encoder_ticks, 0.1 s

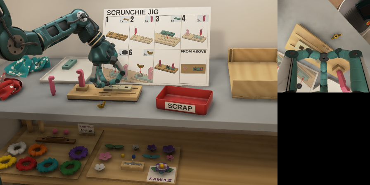R joints 20 9 88 -34 -74 -121, 430 -189 56, 0 0 -100, -24 97 0, 23, tips 0 -20 136, 17 10 136, -17 10 136. Torso joints 808. Camera -575 -635 541, 86 28 -43, 28 -96 -6
2273,2152,3045,1663,1201,674,23,0,-20,136,17,10,136,-17,10,136,808

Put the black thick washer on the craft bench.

2290,2089,3126,1703,1235,578,8,0,-18,135,14,8,134,-14,8,134,808
